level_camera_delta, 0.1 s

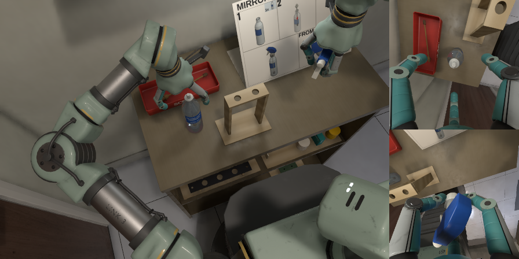R 261 595 439, 0 100 0, 87 0 -49, 27, tips 0 -25 145, 18 10 146, -17 9 146. L -95 644 411, 9 98 16, 88 -1 -48, 115, tips 0 66 147, 56 -32 147, -57 -33 146. Base. Camera 883, -9 90 42, 99 10 0

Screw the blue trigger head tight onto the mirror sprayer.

R498499500500500500485t501530483i468474472m526481481 L484507479518500490501t500500500i500500500m500500500 B500500500
